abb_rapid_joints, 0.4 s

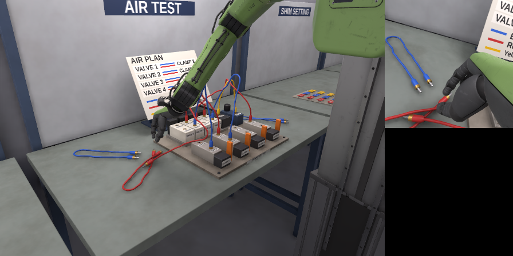R joints -50 63 98 -52 145, 217 -575 952, 27 -3 -96, -2 -100 3, 1, tips 20 32 124, 21 63 126, 6 33 91, -13 66 121. Torso joints 929. Base. Camera 535 248 1361, -45 -80 -39, -87 49 0
MoveAbsJ [-50.5,62.7,97.5,-52.3,145.2], vmax, fine, tool0;
g_MoveTo 0.7;
Set_thumb [19.5,32.4,124.3];
Set_index [20.5,63.1,125.5];
Set_middle [5.6,33.1,91.2];
Set_ring [-12.6,65.6,121.5];
Set_torso [928.6];
Set_base [0.0,0.0,0.0];

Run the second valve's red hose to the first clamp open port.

MoveAbsJ [-50.7,62.9,97.4,-52.1,145.4], vmax, fine, tool0;
g_MoveTo 0.8;
Set_thumb [19.7,32.9,124.3];
Set_index [20.5,63.3,125.6];
Set_middle [5.6,33.2,91.3];
Set_ring [-12.6,65.5,121.5];
Set_base [-24.5,-0.8,3.7];
